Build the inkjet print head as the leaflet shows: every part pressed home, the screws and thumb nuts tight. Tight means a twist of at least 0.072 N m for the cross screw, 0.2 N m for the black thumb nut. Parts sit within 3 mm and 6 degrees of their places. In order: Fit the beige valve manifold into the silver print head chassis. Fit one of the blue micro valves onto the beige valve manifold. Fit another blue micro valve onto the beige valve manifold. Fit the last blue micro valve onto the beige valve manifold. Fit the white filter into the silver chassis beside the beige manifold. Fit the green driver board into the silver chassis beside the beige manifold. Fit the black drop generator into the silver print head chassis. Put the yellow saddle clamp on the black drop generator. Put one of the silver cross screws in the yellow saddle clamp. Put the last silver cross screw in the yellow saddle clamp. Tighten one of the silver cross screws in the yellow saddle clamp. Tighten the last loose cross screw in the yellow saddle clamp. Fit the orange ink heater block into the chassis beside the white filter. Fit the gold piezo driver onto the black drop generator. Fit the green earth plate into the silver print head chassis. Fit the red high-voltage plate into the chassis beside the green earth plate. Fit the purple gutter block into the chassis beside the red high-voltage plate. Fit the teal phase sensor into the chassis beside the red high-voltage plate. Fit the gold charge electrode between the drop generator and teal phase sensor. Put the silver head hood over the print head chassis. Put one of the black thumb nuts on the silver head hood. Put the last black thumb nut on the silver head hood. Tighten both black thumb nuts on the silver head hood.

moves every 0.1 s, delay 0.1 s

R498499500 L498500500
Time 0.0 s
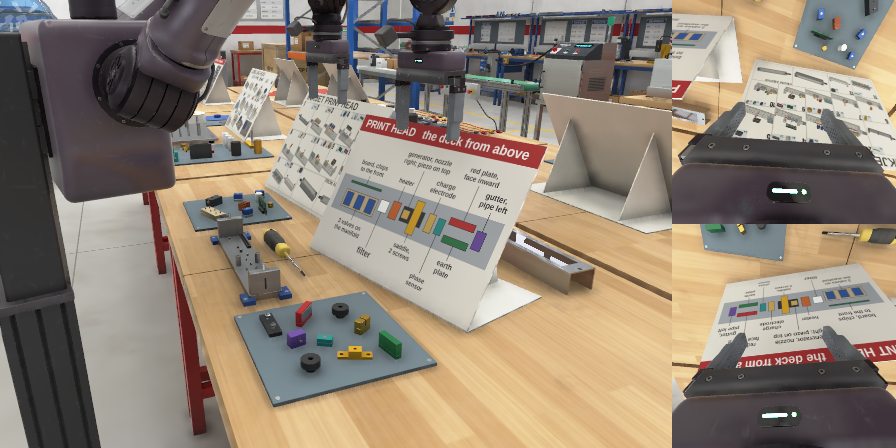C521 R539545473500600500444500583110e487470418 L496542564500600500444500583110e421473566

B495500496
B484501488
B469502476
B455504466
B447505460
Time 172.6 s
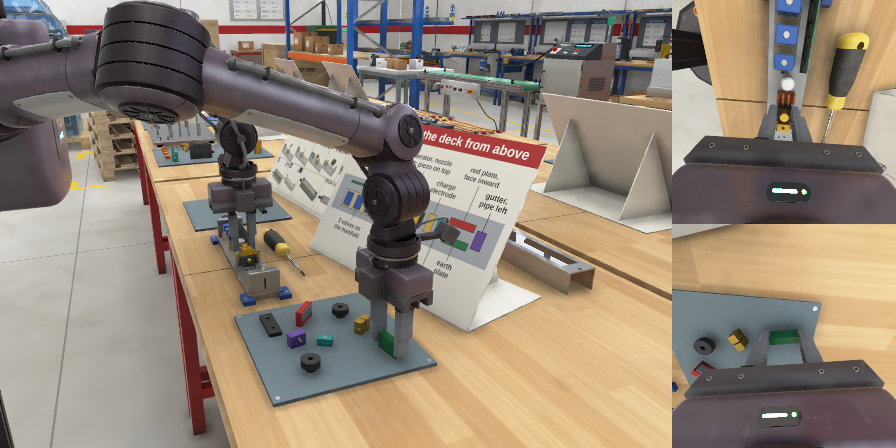C521 R520608412500600500553500415039e459511379 L457603489500600501593499537019e419506547

hold
hold
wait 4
R497492501 L499493500
R495485503 L499486501500501500500
R487478510500501499500 L497479505500505500500e495486502
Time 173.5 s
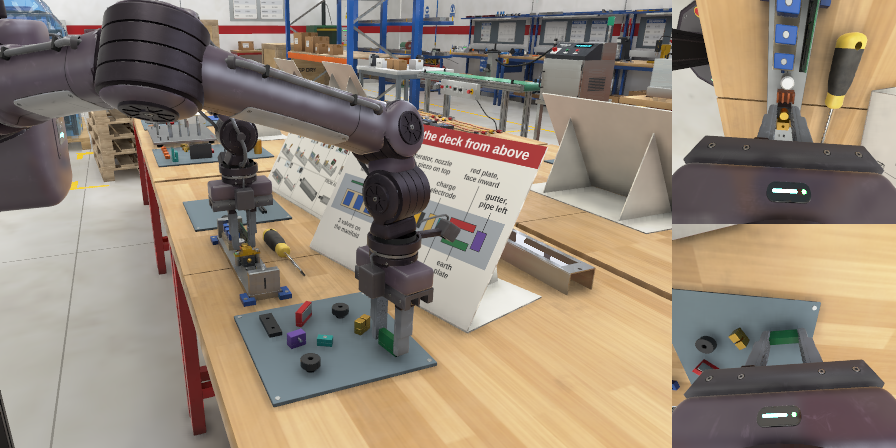C521 R520606412500600500553500415039e458511379 L457601489500600501593500537019e419506547

R477476519500502500500 L493477511500511500516e491482508
R467475529500503500500 L490480523500521500500
R461477536500504500500 L486486533500528500500
R459481539500504501500 L483492541500531500500
R458485540500503501500 L481496544500531500500
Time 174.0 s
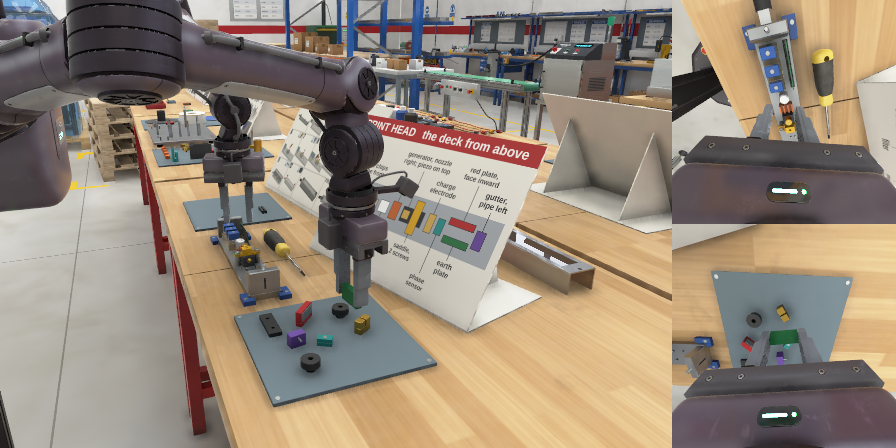C521 R505594426501600500549500413039e455507374 L453592501501600501600499503035e412497555

R457488541500503501500e503486513 L480499544500530500500e472491529
R456491541500503501500e505482517 L479500544500529500500e469491527
R456493541500503500500e507488520 L478500544500529500500
R457495542500503500500e509488525 L477501544500529500500
R457499541500504501500e509486530 L477502544500529501500
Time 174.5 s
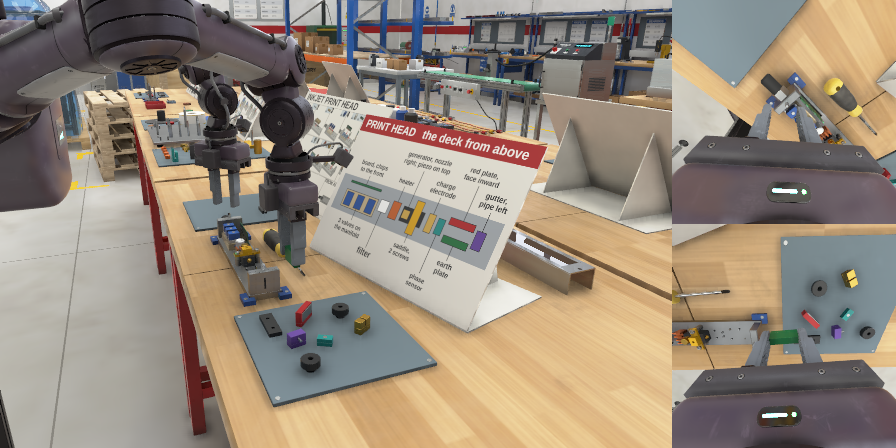C521 R482589448501600500543499410039e456500380 L442592525501600500586499448035e395492572

R457504539501504501500e509490532 L478503545501529501500
R464513534501503500500e511501531 L480503543501528500500
R474520526501503500500e512508528 L483501539500526500500e468513520
R486523514 L485501532500521500500e474515516
R495521504 L489500524501515500500
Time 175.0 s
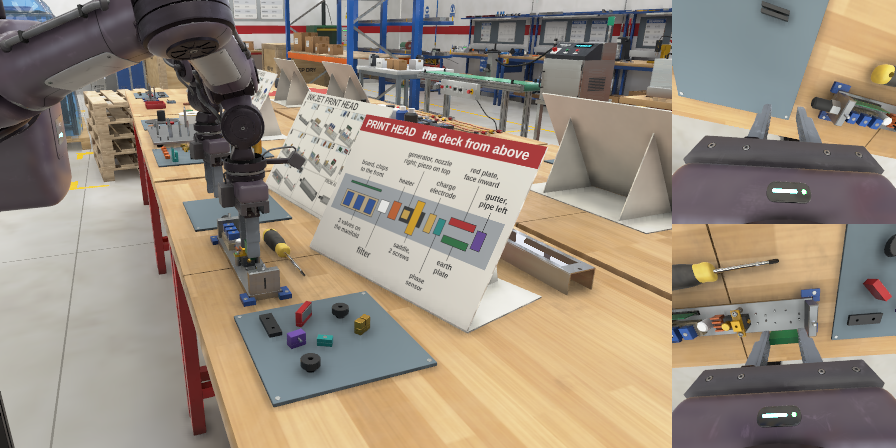C521 R464596466500600500538500407039e462498396 L432593548500600499549499413035e375494584

R499517498 L492499515501509500500
R500512497500500500500e504512502 L494499509501505500500
R500506498e503510501 L497499505
R500503498 L499498502500501500500
R500501499 L499499501
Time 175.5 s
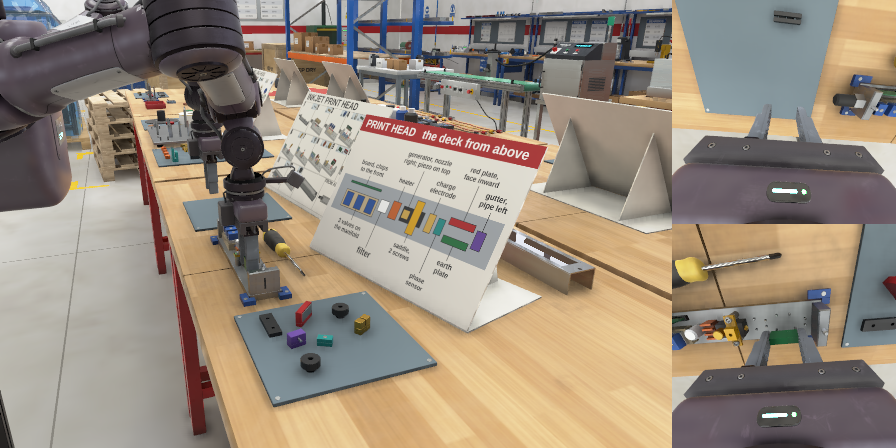C521 R464603466500600500537500407039e464503398 L429593555501600500538500407035e367497587

L499499500
hold
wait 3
R499500499
R500500498 L500500498
hold
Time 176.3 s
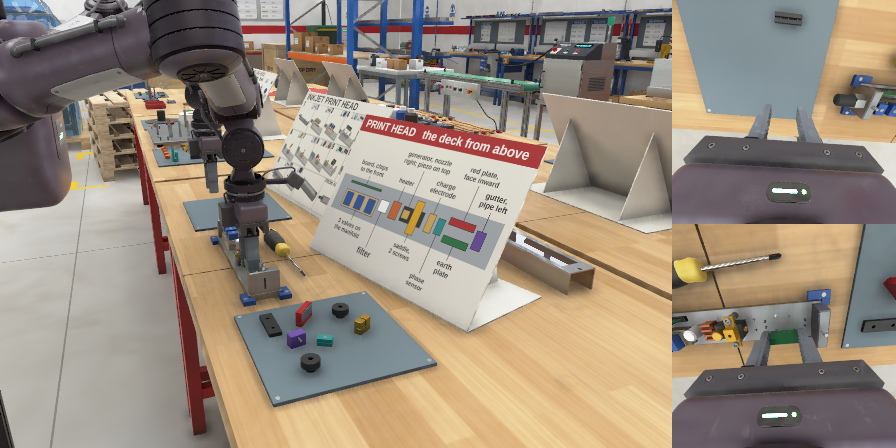C521 R464603466500600500538500407039e464504398 L429593555501600500537500407035e367497587

hold
hold
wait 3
R499502499
R499504499
R499504498
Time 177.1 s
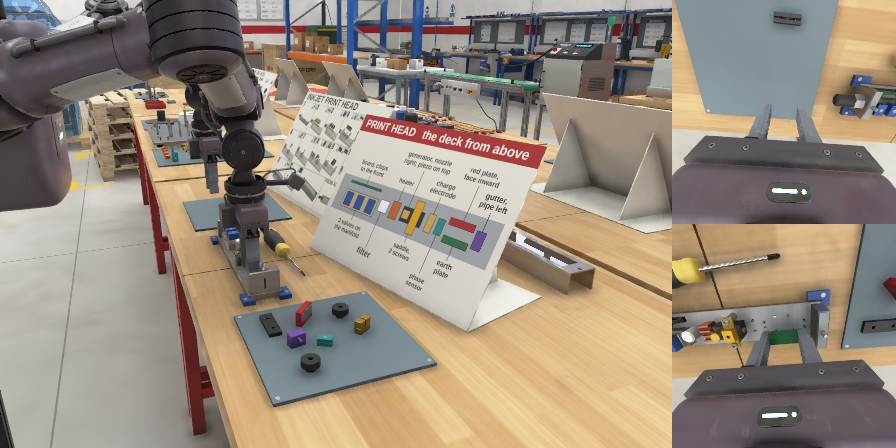C521 R464604466500600500538500407039e464504398 L429593555501600500537500407035e367497587

R499503498
R499503499
R499503500
R500504500
R499505500
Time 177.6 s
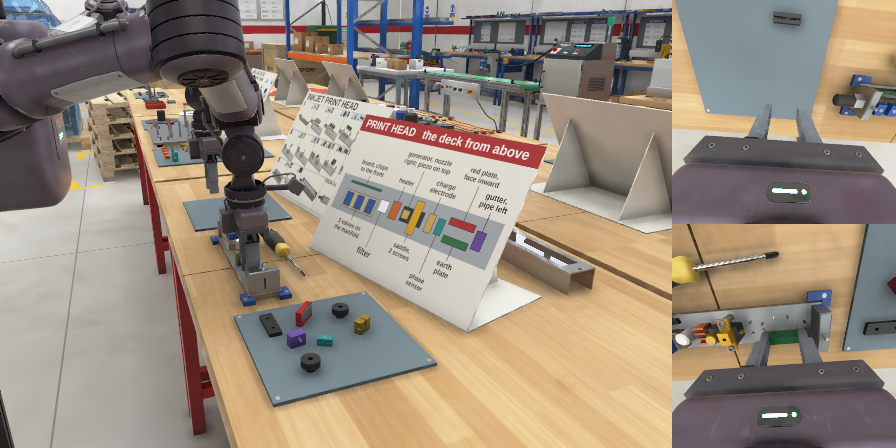C521 R464606466500600500538500407039e464505398 L429593555501600500537500407035e367497587

R499504499
R499504500
R499503500
R499501499
hold
